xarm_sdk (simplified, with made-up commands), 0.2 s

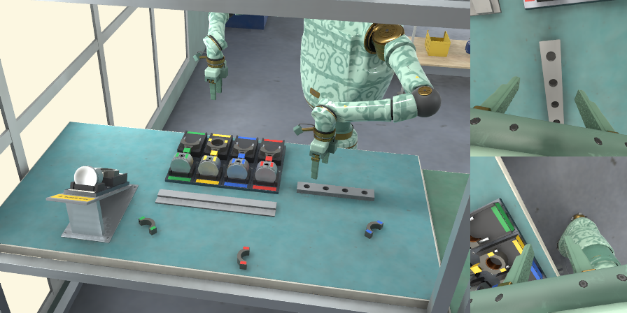R 480 -193 161, -1 0 -100, -77 -64 0, 50. L 388 346 108, 0 0 -100, -86 -52 0, 90. Base. Camera 1380 1442 1152, -43 -70 -57, -86 51 1
right.set_servo_cartesian([480.1, -193.2, 160.8, 179.8, 0.3, -50.2])
right.set_gripper_position(389)
left.set_servo_cartesian([388.2, 345.6, 107.7, 179.8, -0.2, -58.9])
left.set_gripper_position(693)
base.move(0.0, 0.0, 0.0)

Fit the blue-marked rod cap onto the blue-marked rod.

right.set_servo_cartesian([479.9, -193.0, 160.9, 179.8, 0.3, -50.2])
left.set_servo_cartesian([381.7, 399.7, 99.8, 179.8, -0.2, -62.9])
base.move(-0.1, 0.0, 0.0)
